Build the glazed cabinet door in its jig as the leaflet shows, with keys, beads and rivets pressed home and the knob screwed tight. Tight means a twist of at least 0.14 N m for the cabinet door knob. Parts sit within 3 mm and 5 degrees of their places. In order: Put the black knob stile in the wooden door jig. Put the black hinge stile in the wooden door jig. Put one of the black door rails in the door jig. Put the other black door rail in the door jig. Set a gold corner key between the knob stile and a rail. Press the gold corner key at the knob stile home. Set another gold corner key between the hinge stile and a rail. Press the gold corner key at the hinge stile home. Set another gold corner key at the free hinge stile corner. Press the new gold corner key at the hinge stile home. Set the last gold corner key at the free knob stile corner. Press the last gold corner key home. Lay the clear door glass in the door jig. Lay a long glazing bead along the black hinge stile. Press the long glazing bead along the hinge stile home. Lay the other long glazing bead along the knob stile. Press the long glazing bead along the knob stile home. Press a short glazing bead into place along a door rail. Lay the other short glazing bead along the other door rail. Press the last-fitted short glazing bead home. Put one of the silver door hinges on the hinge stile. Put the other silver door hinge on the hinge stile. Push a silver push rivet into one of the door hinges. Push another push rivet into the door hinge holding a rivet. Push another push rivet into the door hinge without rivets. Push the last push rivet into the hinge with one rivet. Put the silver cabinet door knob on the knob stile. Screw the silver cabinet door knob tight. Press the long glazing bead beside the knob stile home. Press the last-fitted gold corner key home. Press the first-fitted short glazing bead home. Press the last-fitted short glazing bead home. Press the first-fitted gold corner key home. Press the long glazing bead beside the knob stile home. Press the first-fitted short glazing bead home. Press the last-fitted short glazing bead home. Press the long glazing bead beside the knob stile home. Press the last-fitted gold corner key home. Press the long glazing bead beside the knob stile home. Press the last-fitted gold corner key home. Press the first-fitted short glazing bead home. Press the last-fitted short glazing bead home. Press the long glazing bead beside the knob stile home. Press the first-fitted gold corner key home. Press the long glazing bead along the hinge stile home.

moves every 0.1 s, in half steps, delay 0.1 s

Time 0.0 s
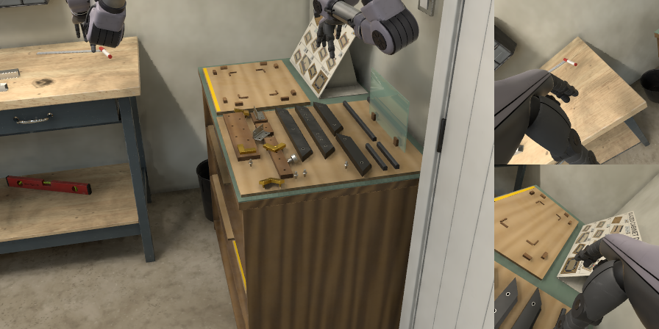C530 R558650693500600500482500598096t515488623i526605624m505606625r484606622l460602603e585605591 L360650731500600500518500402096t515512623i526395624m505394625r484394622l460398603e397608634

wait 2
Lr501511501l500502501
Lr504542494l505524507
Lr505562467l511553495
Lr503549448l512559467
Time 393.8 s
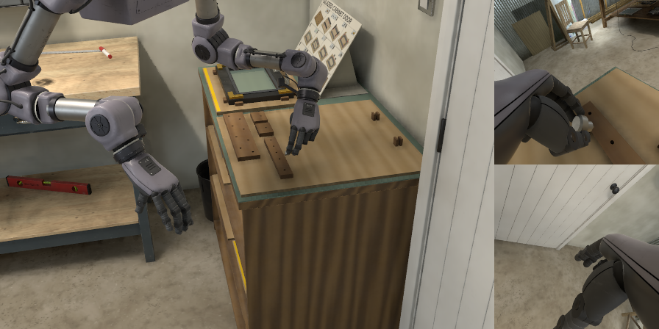C530 R448666491494600492589502454096t515488623i526605624m505606625r484606622l460602603e359616545 L523690603478597501505500600022t515473624i522436625m505436626r488457556l472460551e467632661

L486492487497520468500
L486494487497520468500
L484494486494520469500
L486496487492520468500
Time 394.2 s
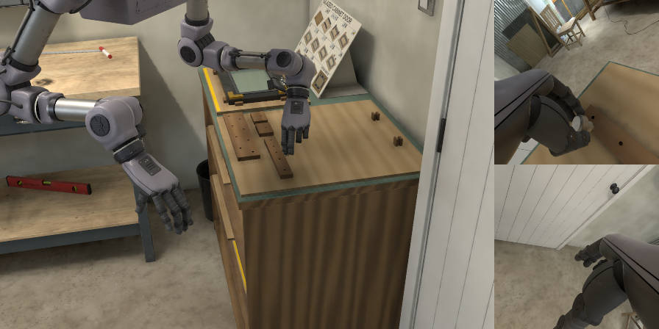C530 R448666491494600492589502454096t515488623i526605624m505606625r484606622l460602603e359616545 L521689600501600500519500598022t515473624i522436625m505436625r488457556l472460551e457632657

L488496488492520468500
L486498487490520467500
L488498488490520469500
L487498490490520469500
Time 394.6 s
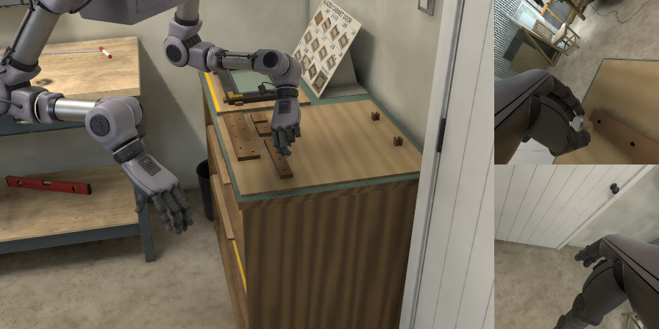C530 R448666491494600492589502454096t515488623i526605624m505606625r484606622l460602603e359616545 L519688597523597492533500595022t515473624i522436625m505436625r488457556l472460551e447631654

L487500490487520470500
L488506488486520472500
L489514491485518474500
L492522492491512481500
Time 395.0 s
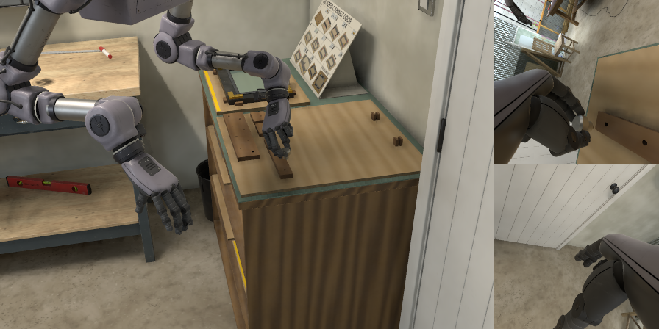C530 R448666491494600492589502454096t515488623i526605624m505606625r484606622l460602603e359616545 L517688594540589479546500589022t515473624i522436625m505436625r488457556l472460551e440629655

L495526498495506491500
L499518497
hold
hold
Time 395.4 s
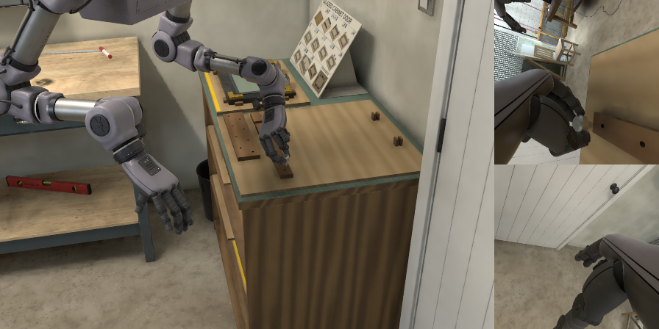C530 R448666491494600492589502454096t515488623i526605624m505606625r484606622l460602603e359616545 L517692593545586474550500587022t515473624i522436625m505436625r488457556l472460551e439628656

L500500500
L499502502
L497510503
L494516504
L497518503
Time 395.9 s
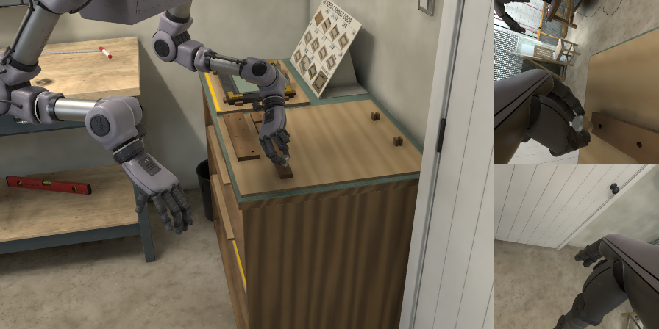C530 R448666491494600492589502455096t515488623i526605624m505606625r484606622l460602603e359616545 L516693594545586474549500587022t515473624i522436625m505436625r488457556l472460551e439628656

L499514502
L500510500
L500508500
L500506500
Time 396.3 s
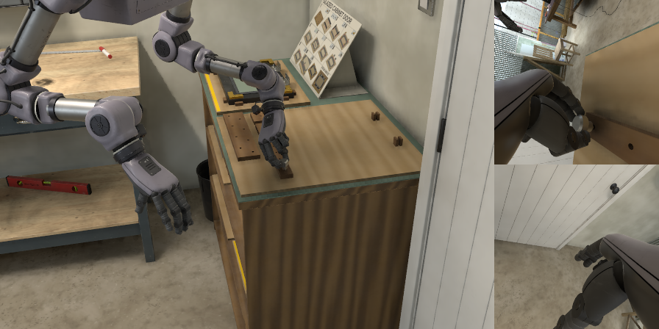C530 R448666491494600492589502455096t515488623i526605624m505606625r484606622l460602603e359616545 L516696594545586474549500587022t515473624i522436625m505436625r488457556l472460551e439628656

hold
hold
L503500499
L503502499
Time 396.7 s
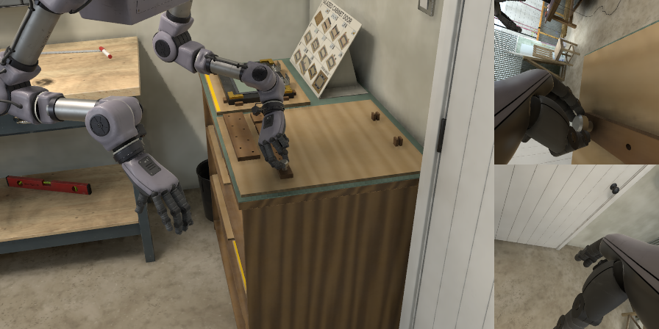C530 R448666491494600492589502455096t515488623i526605624m505606625r484606622l460602603e359616545 L516697594545586474549500587022t515473624i522436625m505436625r488457556l472460551e439628656

L504504502
hold
hold
hold
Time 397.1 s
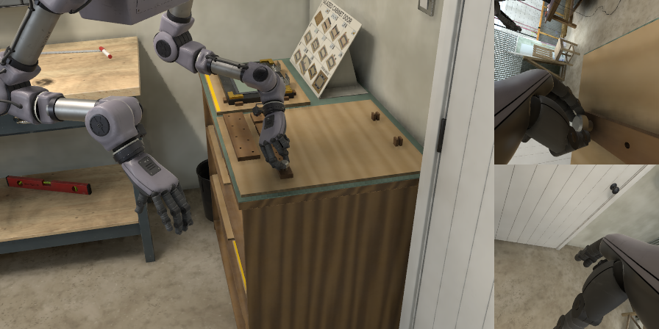C530 R448666491494600492589502454096t515488623i526605624m505606625r484606622l460602603e359616545 L516697594545586474549500587022t515473624i522436625m505436625r488457556l472460551e440628656

L502500501
L504502500
hold
hold
Lt500490497i500506498m500505498
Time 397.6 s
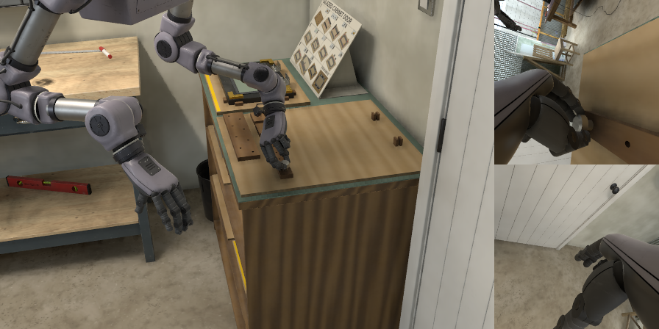C530 R448666491494600492589502455096t515488623i526605624m505606625r484606622l460602603e359616545 L517697594545586474549500587022t515473624i522436625m505436625r488457556l472460551e440628656

Lt500488497
Lt500491498i500505499
Lt500497500i500502500m500502500
Lt500501500i500500501m500499500
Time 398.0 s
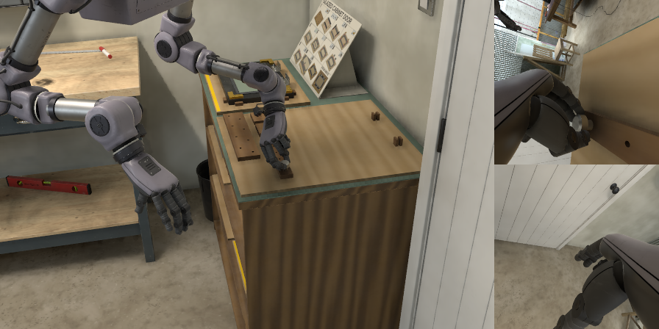C530 R448666491494600492589502454096t515488623i526605624m505606625r484606622l460602603e359616545 L517697594545586474549500587022t515473624i522436625m505436625r488457556l472460551e440628656

Li500499500
Lt500501500m500499500
Lt500501500i500499500m500499500
Lt500503500i500497500m500497500
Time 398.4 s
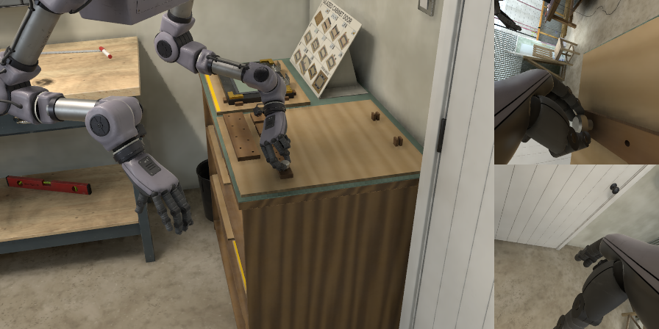C530 R448666491494600492589502454096t515488623i526605624m505606625r484606622l460602603e359616545 L517697594545586474549500587025t515475624i522435626m505435625r488457556l472460551e440628656

Lt500506500i501492500m500493500r500501503l500501502
Lt500509500i501490500m500490500r500502506l501502505
Lt500506500i501492500r500503507l501502506
Lr500502506l500501505
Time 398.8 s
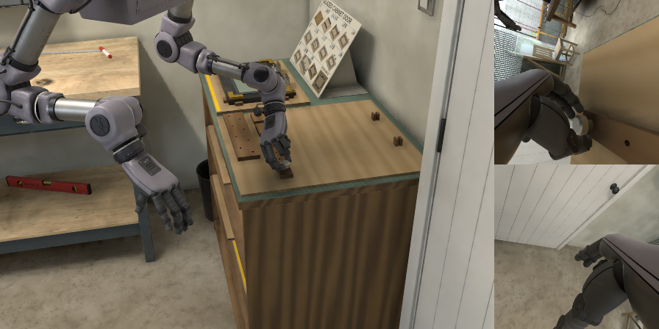C530 R448666491494600492589502455096t515488623i526605624m505606625r484606622l460602603e359616545 L517697594545586474549500587038t515481624i523427626m505427625r488458559l473461553e440628656

Lr500501504l500500504
Lr500500503
hold
hold
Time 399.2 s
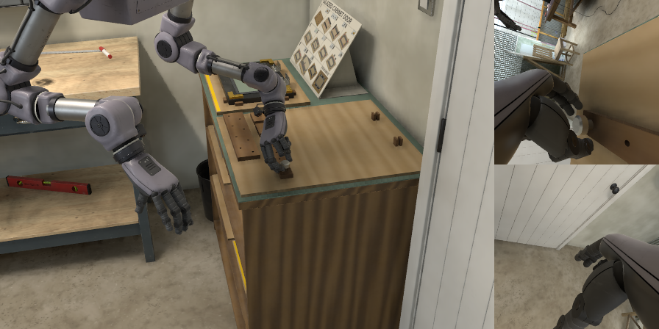C530 R448666491494600492589502455096t515488623i526605624m505606625r484606622l460602603e359616545 L517697594545586474549500587046t515484624i523423626m505424625r489460566l473462559e440628656

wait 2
L500494500
L500486500
L499470502
L500458500502500501500t500498500i500502500m500502500
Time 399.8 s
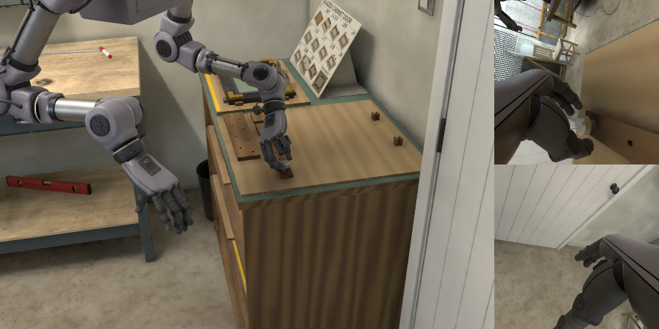C530 R448666491494600492589502454096t515488623i526605624m505606625r484606622l460602603e359616545 L517696594545586474549500587046t515484624i523423626m505424625r489460566l473462559e440628656

L503458499507496510500t500496500i500503500
L504466495511492520500t501492499i500505499m500504499r500500498l500500499
L506478496514490528500t500499500i500501500m500501500r500499500l500500501
L508490497517488531500r500500501l500500501
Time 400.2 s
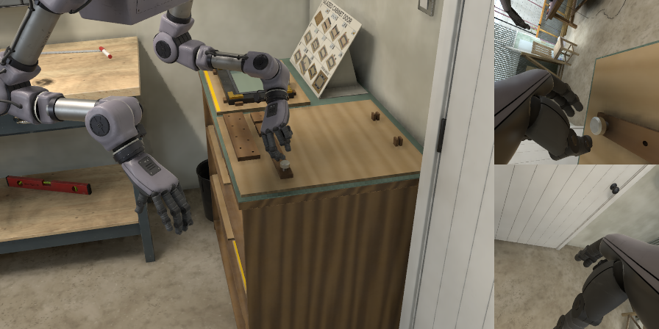C530 R448666491494600492589502455096t515488623i526605624m505606625r484606622l460602603e359616545 L517688594537591480546500589037t515478624i523427625m505427625r489460565l473462559e440628655

L508498497516488533500r500500501
L507500494515488535500
L506502496515490535500
L507504499514490532500
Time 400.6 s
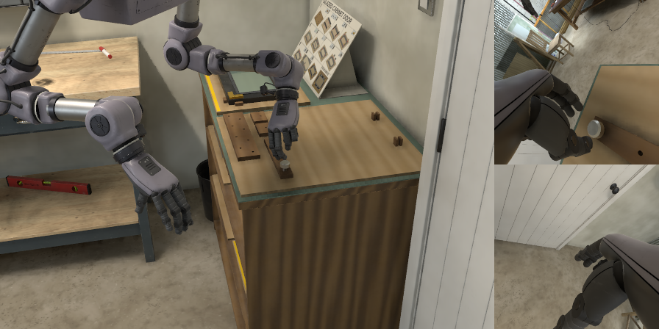C530 R448666491494600492589502454096t515488623i526605624m505606625r484606622l460602603e359616545 L518688594516598493539500592040t515481624i523426626m505426625r489460566l473462560e448632649

L505512498511492525500
L503518499506494516500
L498514499
L500506500501498503500
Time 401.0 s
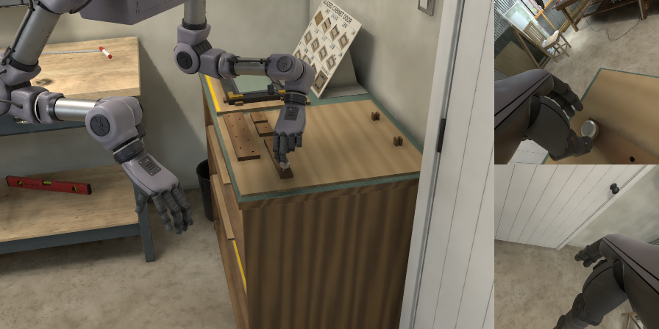C530 R448666491494600492589502454096t515488623i526605624m505606625r484606622l460602603e359616545 L518690594500600500534500594040t515481624i523426626m505426625r489460566l473462560e455634646

hold
hold
L501516498500502500500
L501532498t500498500i500503500m500502500
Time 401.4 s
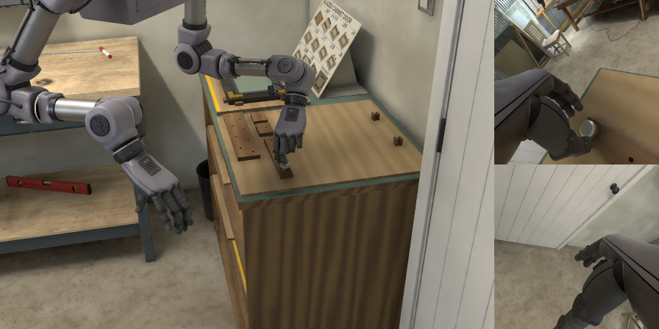C530 R448666491494600492589502454096t515488623i526605624m505606625r484606622l460602603e359616545 L518691594500600500534500594040t515481624i523426626m505426625r489460566l473462560e456634646

L501534498t500495500i499506500m500505500
L501526498t500495500i499506500m500505500
L500514500t500495500i499507500m500505500
L500506500t500496500i499507500m500505500
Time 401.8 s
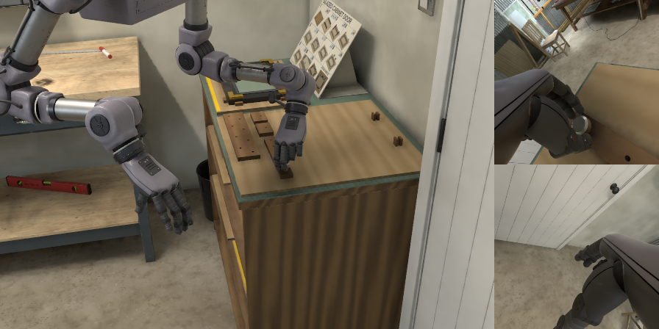C530 R448666491494600492589502455096t515488623i526605624m505606625r484606622l460602603e359616545 L518697593500600500534500594030t515476624i522432626m505431625r489460566l473462560e457634645

Lt500496500i499507500m500505500
Lt500501500i500502499m500505500
Lm500505500
Lm500505500
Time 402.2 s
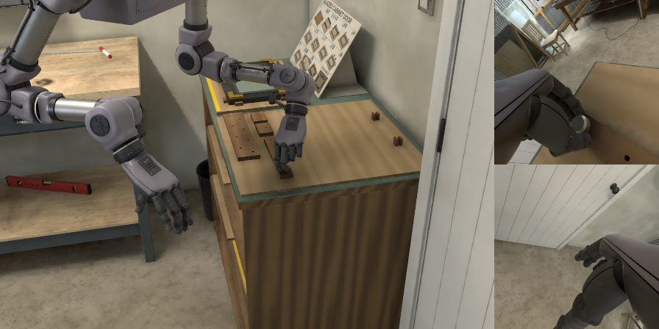C530 R448666491494600492589502454096t515488623i526605624m505606625r484606622l460602603e359616545 L518697593500600500534500594025t515476625i522437626m505437626r489460566l473462560e457634645

Lt500496499i500502499m500501499
Lt501489498i500504499m500502498r500500499l500500498
Lt501484497i499506499m500504498r500500497
Lt501486497m500505498l500500497
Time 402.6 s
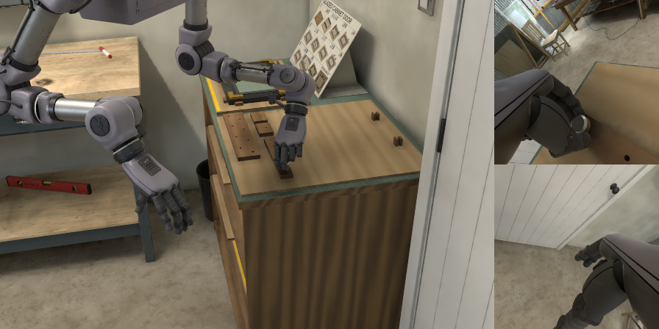C530 R448666491494600492589502454096t515488623i526605624m505606625r484606622l460602603e359616545 L518697593500600500534500594022t515475624i522437625m505438625r489460565l473462559e457634645

L500496500t501490498r500500497
L500484500t501491498r500500497l500500498
L500468500l500500498
L500460500r500500497l500500498
